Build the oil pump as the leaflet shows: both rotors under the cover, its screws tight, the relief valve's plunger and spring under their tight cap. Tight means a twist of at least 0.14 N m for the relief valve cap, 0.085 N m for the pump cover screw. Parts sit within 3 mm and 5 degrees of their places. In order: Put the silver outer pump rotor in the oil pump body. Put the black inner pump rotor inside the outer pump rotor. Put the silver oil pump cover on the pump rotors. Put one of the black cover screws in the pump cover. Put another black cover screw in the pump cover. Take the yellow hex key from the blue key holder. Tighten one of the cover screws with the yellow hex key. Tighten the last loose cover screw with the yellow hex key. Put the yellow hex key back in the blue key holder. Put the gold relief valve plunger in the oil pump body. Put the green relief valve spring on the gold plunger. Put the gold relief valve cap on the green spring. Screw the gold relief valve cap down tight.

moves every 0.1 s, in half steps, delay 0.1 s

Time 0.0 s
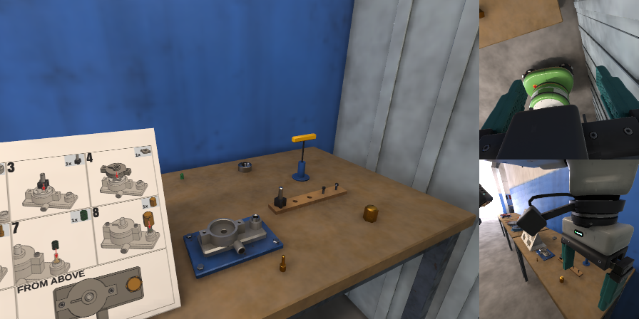C521 R646508365500600500595500532094e701470302

hold
B502501500
B507503500
B513507500
B519510500
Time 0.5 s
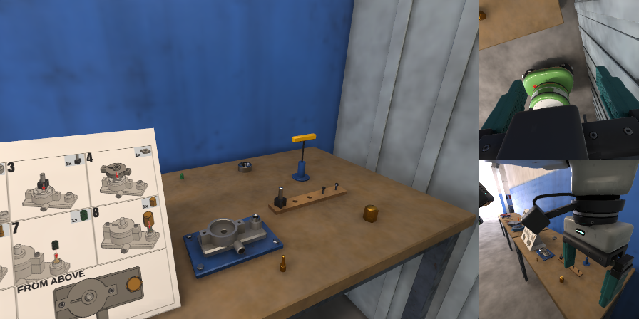C521 R644508367500600500595500532094e700470304

B525513500
B530515500
B533517500
B536519500
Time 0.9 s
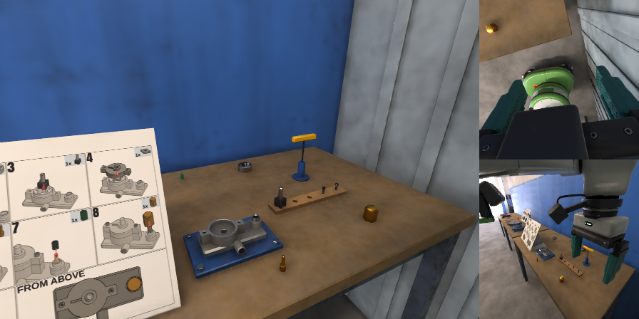C521 R634508376500600500595500532094e691470312

B538519500
B539519500
B538519500
B536519500
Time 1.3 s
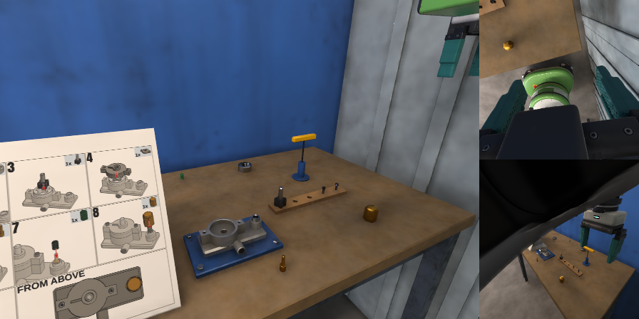C521 R621508389500600500595500532094e678470325

B533517500
B529515500
B524512500
B518509500
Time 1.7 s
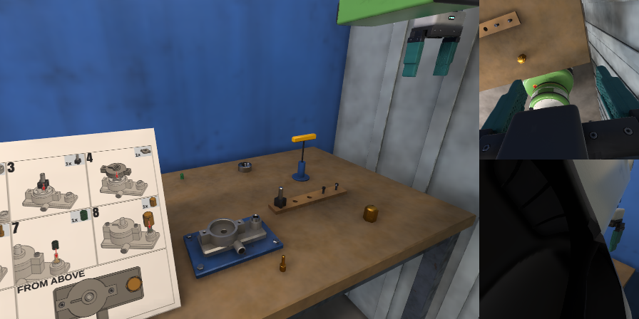C521 R609508400500600500595500532094e666470337

B512506500
hold
hold
hold
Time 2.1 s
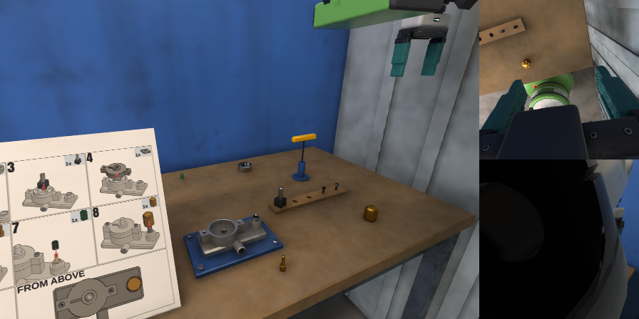C521 R606508404500600500595500532094e661470341

hold
hold
R483502504
R463504512500498500500
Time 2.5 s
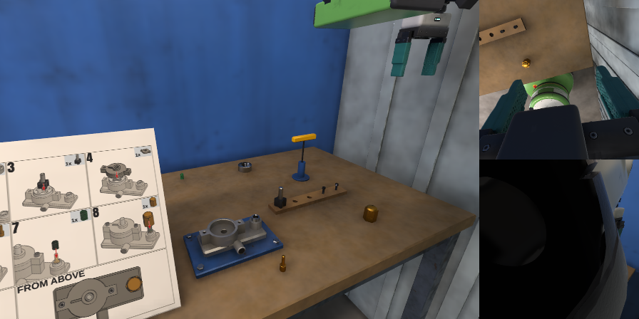C521 R606508404500600500595500532094e661470341

R442504520500496500500
R427506526500496500500
R419510528500496500500
R419512528500496500500e454490559
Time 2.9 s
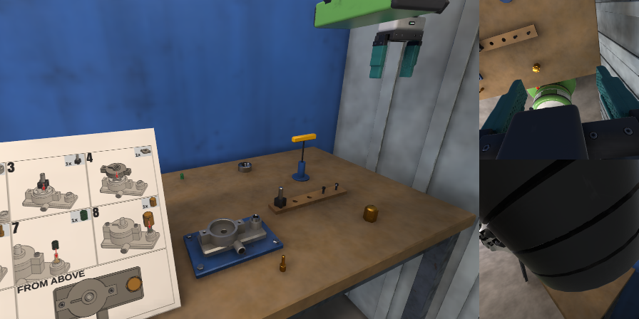C521 R593510408500600500594500534094e656469350

R420514530500496500500
R420516530502496500500
R420518530502496500500
R420518530500496502500
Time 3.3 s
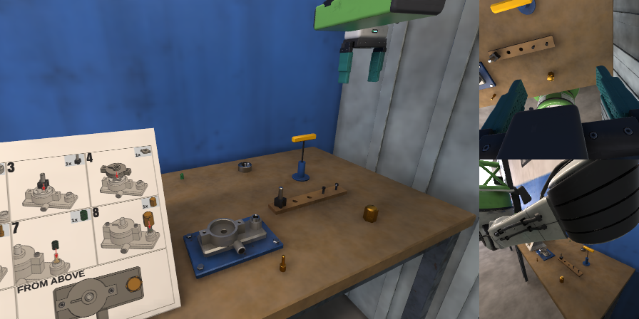C521 R576513415501600500593499537094e645468363

R420520532500496502500e442502554
R420524530500496500478
R422524530502496500500
R422526530502496500500
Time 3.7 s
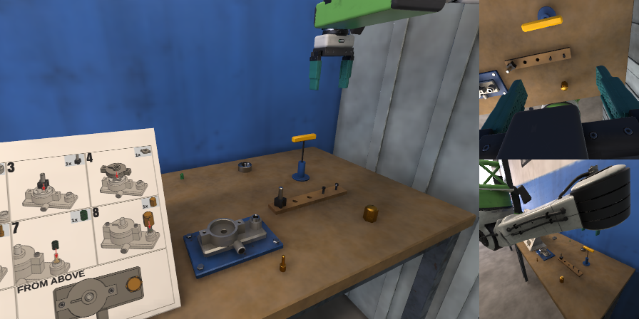C521 R558518421500600499592500540094e633469375

R424528532502496500500
R424532532500496500500
R426534532500496500500e434518537
R426536530502496502500
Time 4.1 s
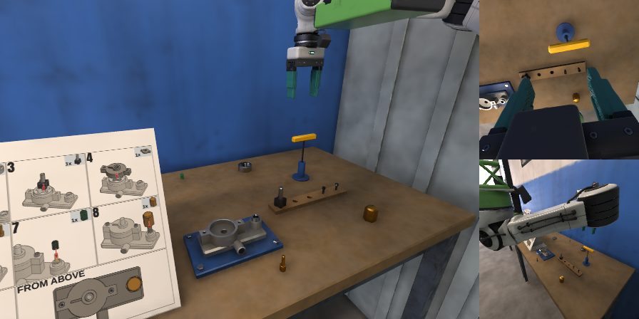C521 R542524428501600499591500542072e618473385

R428538531502496502500
R430542531500494500500
R433542529
R437546528502496500500e434524519
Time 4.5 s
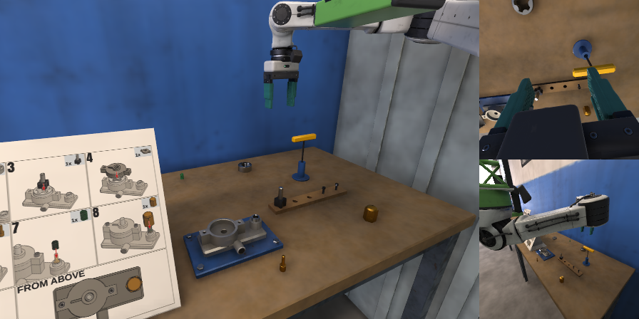C521 R527533435500600499589500546072e604478392

R439550528502496500500
R441556526502496500500
R445562524502496502500
R449566523502496502500
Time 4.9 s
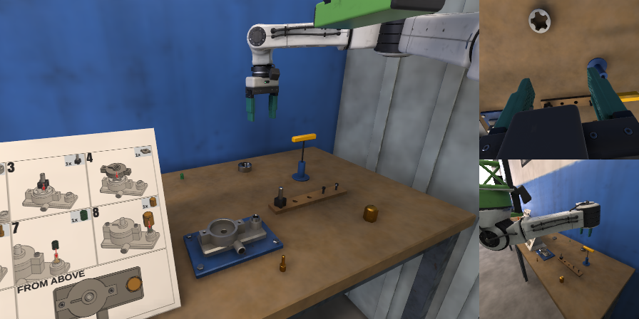C521 R514544440501600500588500548072e589485396

R453570523500496500500e443538504
R458574520500496500500
R466578515502496500500
R477580512502496500500
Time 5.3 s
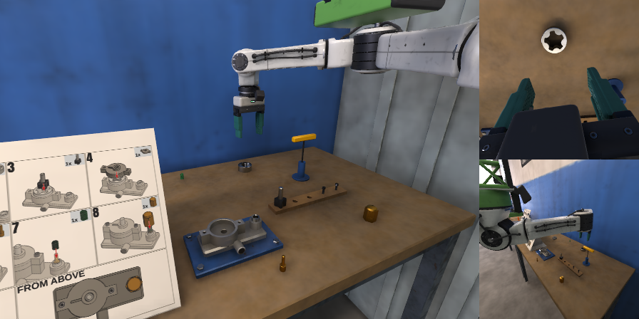C521 R504559445500600499586500550072e577494397

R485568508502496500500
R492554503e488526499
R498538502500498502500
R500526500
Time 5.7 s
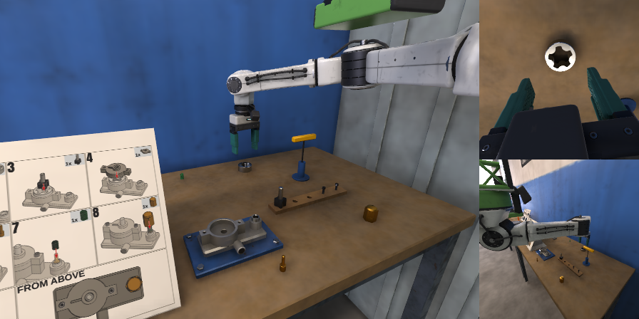C521 R501573446501600500585500553072e571502397

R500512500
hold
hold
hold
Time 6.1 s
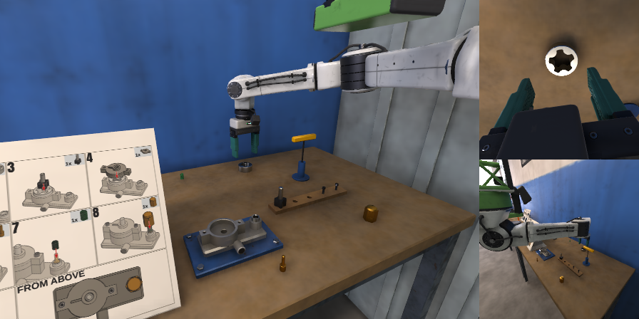C521 R501576446500600500585500553072e571504397

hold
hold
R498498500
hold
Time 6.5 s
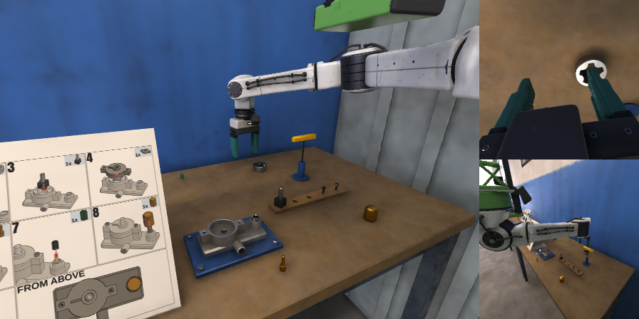C521 R501575446500600500585500553072e571504397

hold
hold
R504500502500492500500
R508498503500484500500
R514498503500476500500
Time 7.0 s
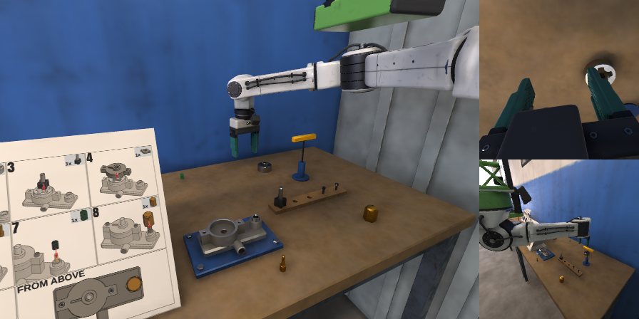C521 R501575446500600500584500555072e571504397

R516498504500468500500
R518498504500464500500
R518498504500464500500e514492501
R518498504500466500500
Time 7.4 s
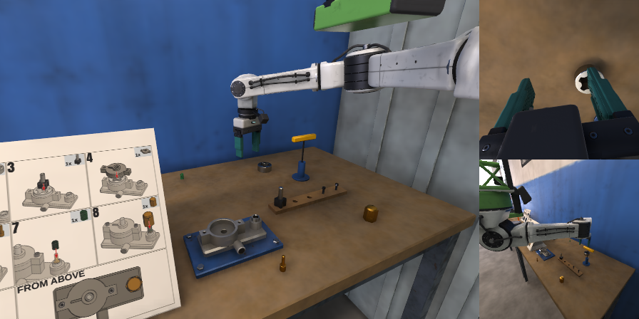C521 R504575447500600500570500572072e574505397

R516496504500466500500
R516498502500466500500
R518498502500464500500
R518498502500464500500
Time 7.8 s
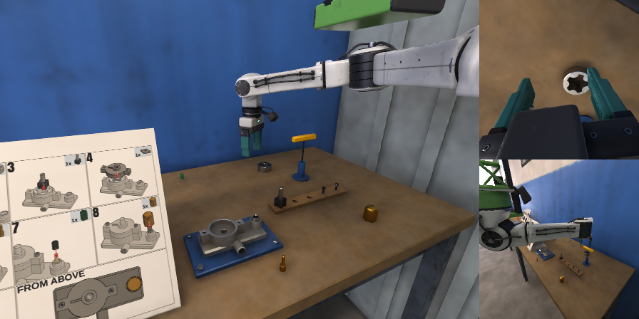C521 R508574448500600500549500587072e577504397

R518498502500466500500
R518498500500466500500e518492500
R516500498500466500500
R516500498500466500500
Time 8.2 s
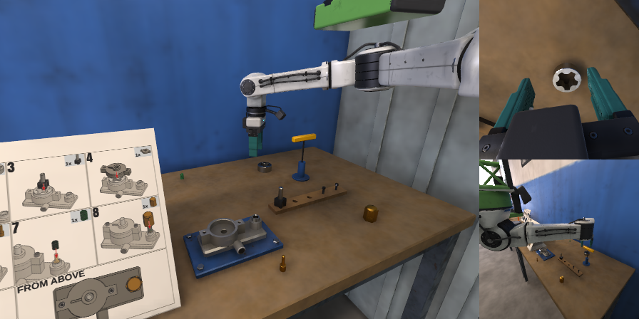C521 R512574448500600500525500597072e580503398

R518500500500464500500
R516502498500464500500
R516504498500466500500
R516510498500468500500e514498499
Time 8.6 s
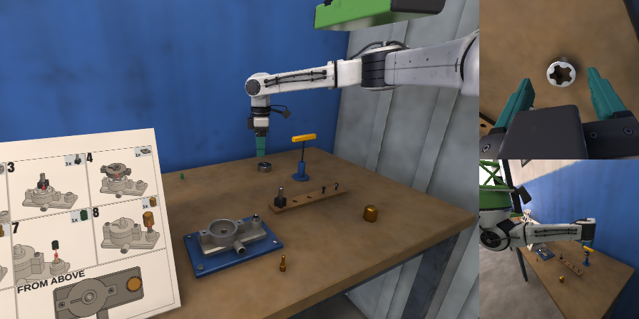C521 R515574448500600500498500600072e584503397

R516516498500472500500
R512530497500482500500
R510544497
R506544499
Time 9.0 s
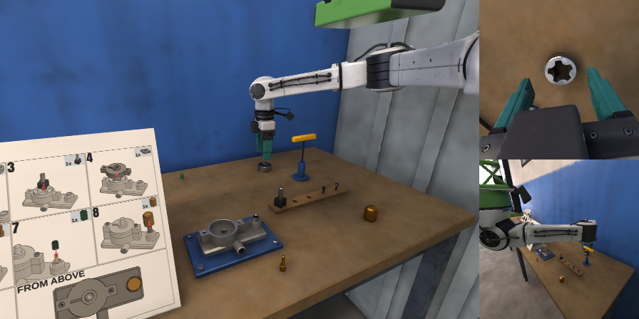C521 R518578447500600500479500598072e587505397

R502536500
R500526502
R500516500
R500508500
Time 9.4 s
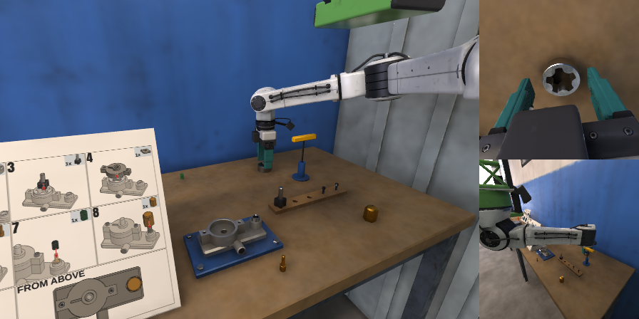C521 R519586447500600500478500598072e587510397

hold
R500500500
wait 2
R502504502
R504506504500500500460
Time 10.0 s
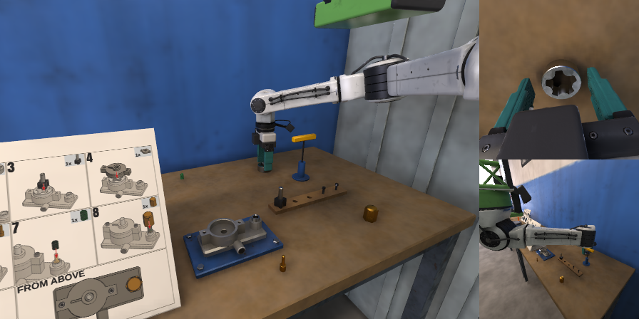C521 R519587447500600500479500598072e586510397

R504506504500500500460
R502502502500500500460
hold
R500500500500500500460
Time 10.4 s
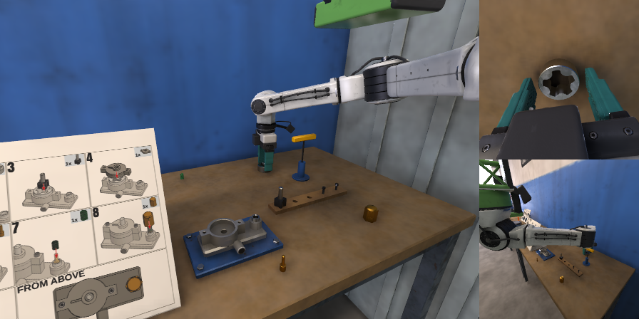C521 R520588448500600500479500598062e586511397

R500500500500500500460
R500500500500500500490
R500500500502500500490
R500500500502500500490
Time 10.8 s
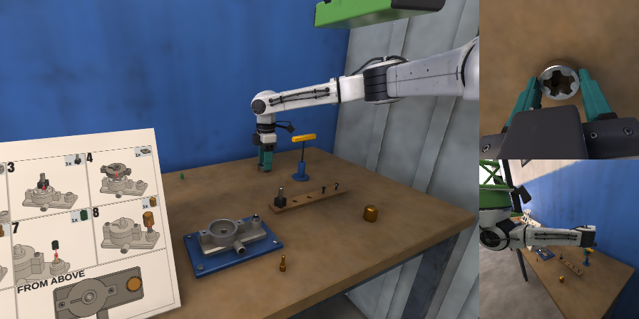C521 R520588448500600500479500598051e586511397

R500500500500500500500
hold
hold
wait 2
R498482498
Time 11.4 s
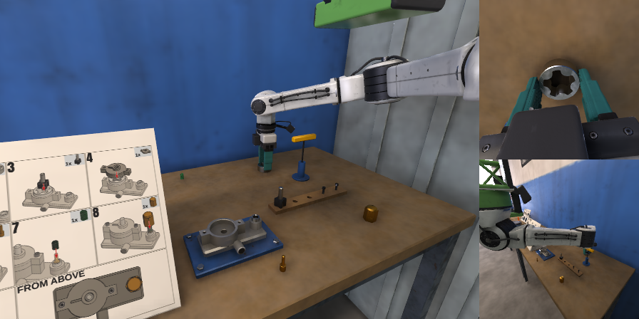C521 R520588448500600500479500598051e586511397

R494460495500498500500e502472504
R485438490500496500500
R474428479500496500500
R461430466500496500500
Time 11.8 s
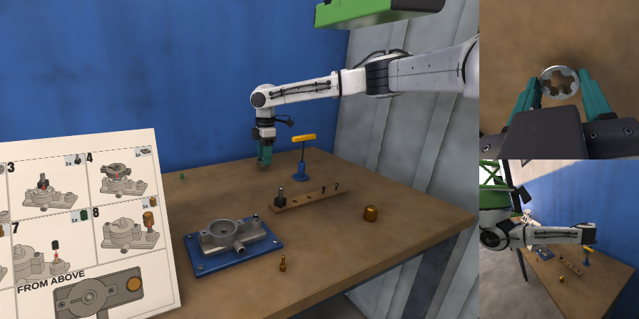C521 R518581447500600500477500597051e587507397

R452442455500496500500
R447456446500496500500e482468502
R448466438500496500500
R451474431498496500500
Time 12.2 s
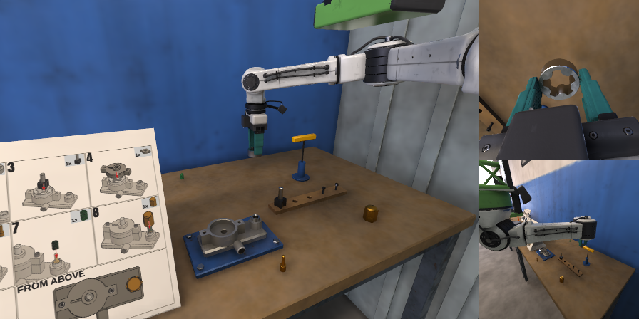C521 R509569438500600501474499597051e584500398

R457478427498496500500
R460482421500496500500e486484501
R464486418500496500500
R469490416500496500500
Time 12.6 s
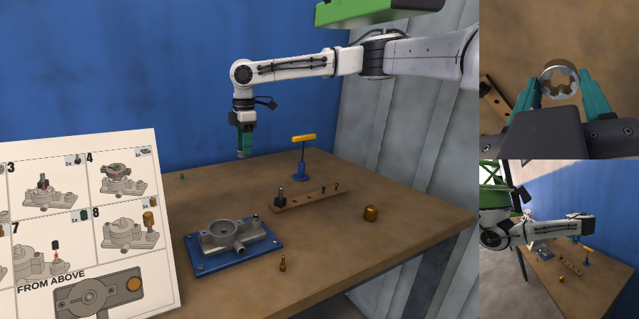C521 R499564423500600500472500596051e581496398

R475492415498496500500e490494499
R477490413498494500500
R481490414
R483490414500496500500e484490500
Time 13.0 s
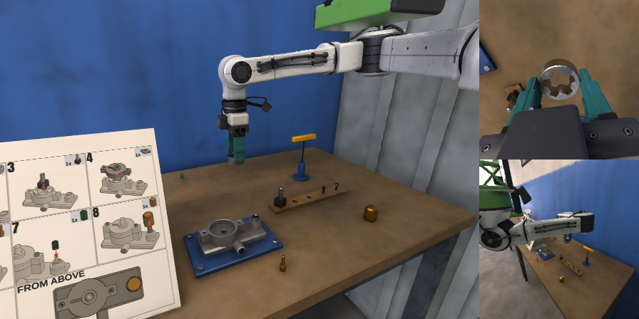C521 R493563404500600500468500595051e579495397

R487496412500496500500
R487498410500496500500
R489502410498496500500e476498497
R491498413498494500500
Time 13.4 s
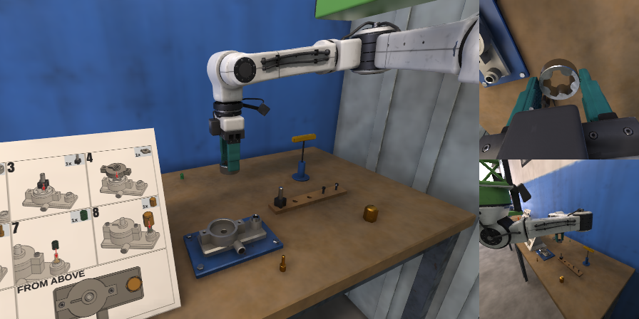C521 R490561386500600500466500594051e575494397

R493498413
R491498413500496500500
R493502413500496500500e458500494
R497508413500496500500
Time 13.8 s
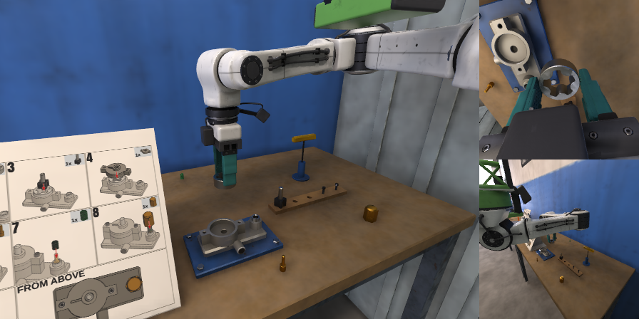C521 R488561367500600500463500593051e568494397

R499516415500496500500
R501524434498496500500
R503530456498496500500e478516496
R500528478
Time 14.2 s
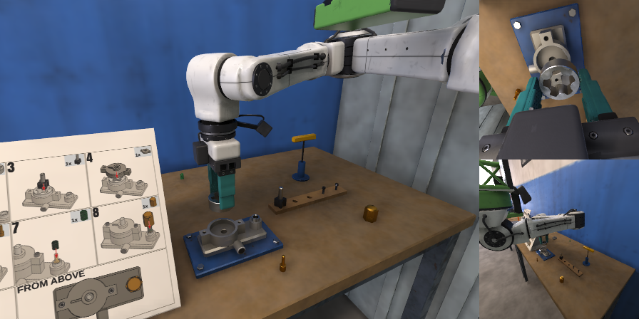C521 R488565350500600500460500592051e560496395

R499522490
R500512498
hold
hold
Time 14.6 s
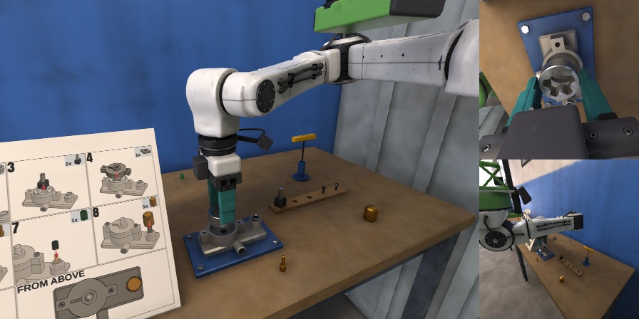C521 R488570347500600500459500591051e558499395

hold
R500502504
R499506506
R499512506
R500514504
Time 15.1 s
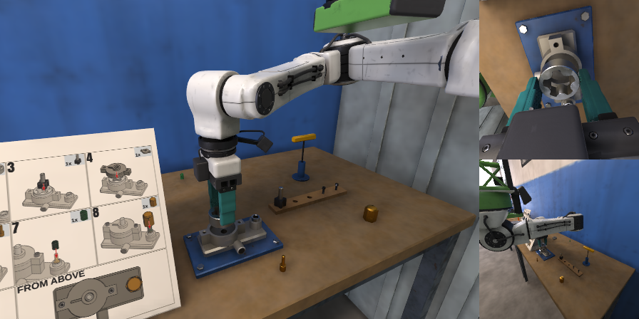C521 R488571347500600500459500591051e559500395

R500514504
R500512502
R500508500
R500504500
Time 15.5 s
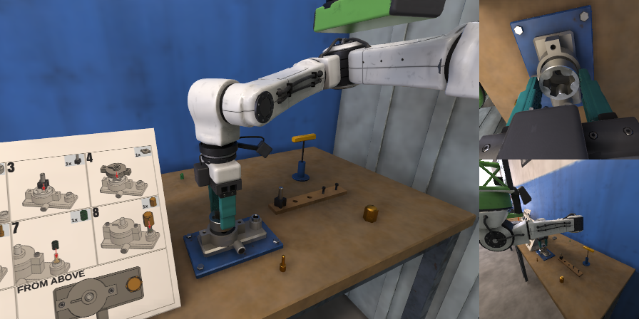C521 R488574348500600500459500591051e559502395

hold
hold
hold
R500500500
R498502500
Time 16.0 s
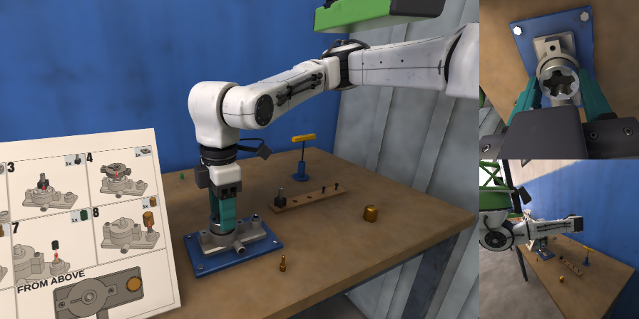C521 R488575348500600500459500591051e559502395

R498506500
R500506498
R500508500
R500510500
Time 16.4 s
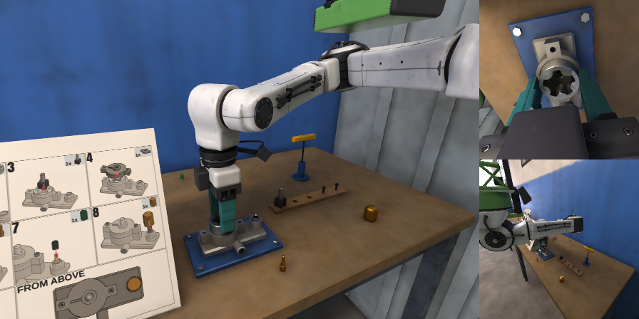C521 R488576348500600500459500591052e559503395

R500512500
R498512500
R496510500
R496512500
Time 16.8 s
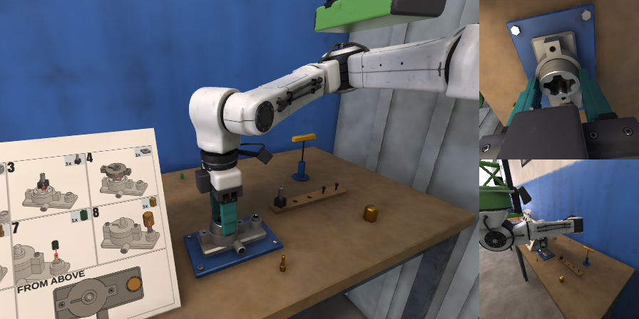C521 R488577348501600500459500591052e559504395

hold
hold
R498510500
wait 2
R498508500
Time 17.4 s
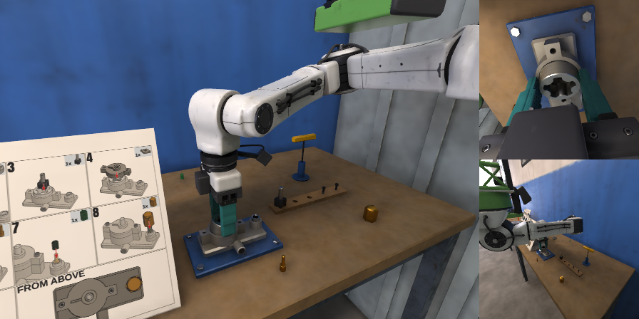C521 R488578348501600500459500591051e559504395

hold
R498506500
R498502500
R498496500
R498492500
R498488500
R500486500
R500488500
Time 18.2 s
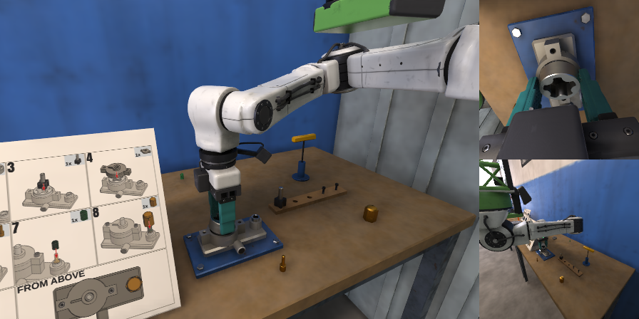C521 R487576348500600500459500591051e559504395

R500490500
R500492500
hold
R502496500
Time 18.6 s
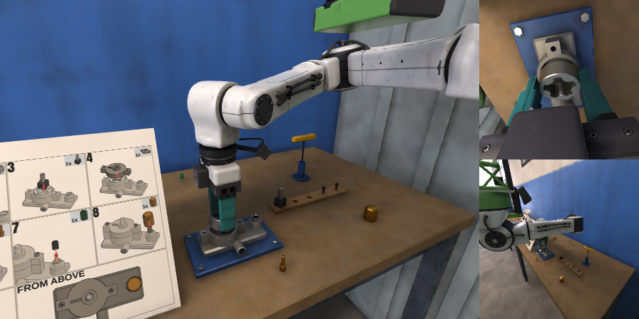C521 R488574348500600500459500591051e559503395

R504498500
R506498503
R506500503
R506502503
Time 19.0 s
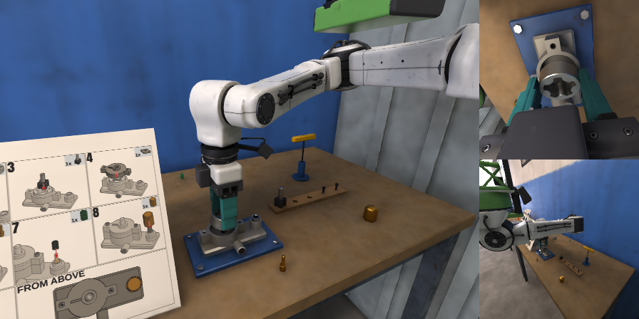C521 R488574348500600500459500591051e559502395

R506504503
R504504502e502496500
R504506502
R504510502
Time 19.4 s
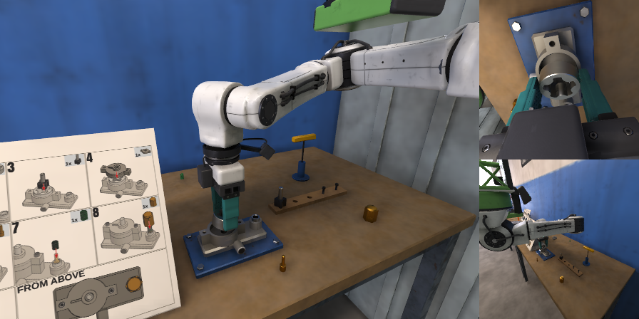C521 R489575349500600500459500591051e560502395

R506512503
R506512503
R506510501
hold
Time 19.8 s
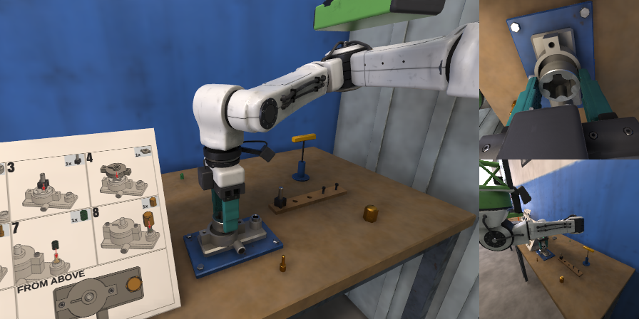C521 R489576349499600500459500591052e561503395

R506508501
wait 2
R500502500
R500500500
R498498500500496500500
R496496498500490500500
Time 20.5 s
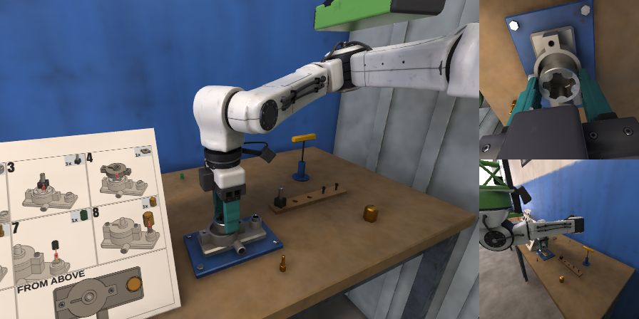C521 R490577349500600500459500591051e561503395

R494496497500486500500
R492496497500484500500
R494498497500484500500
R496500498500486500500
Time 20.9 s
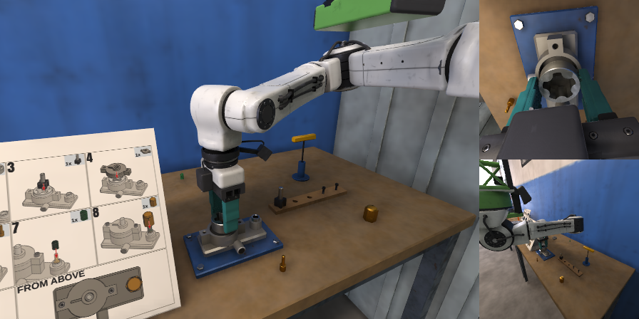C521 R488576348500600500449500586051e559503395

R498500498500490500500
R498500498500494500500
hold
hold
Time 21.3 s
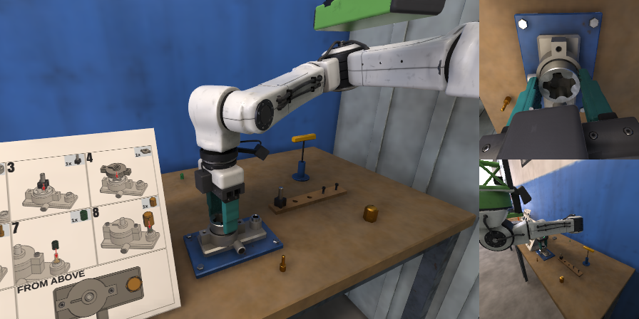C521 R488576348500600500444500583051e558503395

R500498500
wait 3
R498498500
R498500500500502500500
R500500500500506500500
R500500500500510500500
R500500500500510500500
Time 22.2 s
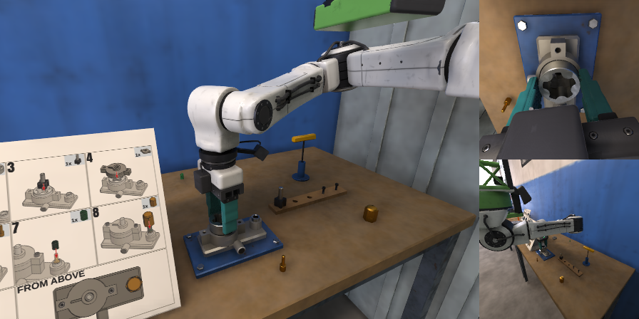C521 R488577348500600500446500584051e558503395

R500502500500510500500
R500502500500510500500
R500500500500510500500
R500500500500508500500e498496500
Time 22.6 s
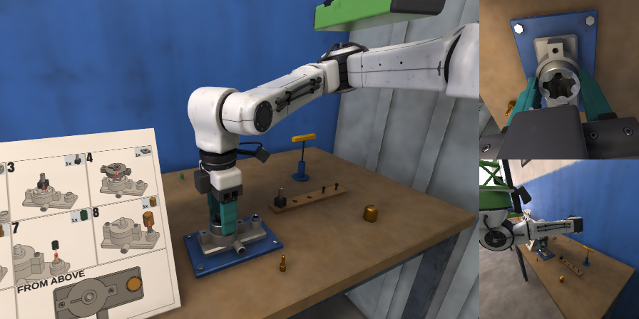C521 R488577348500600500452500588051e558504395

R500502500500508500500
R500502500500508500500
R500502500500506500500
hold
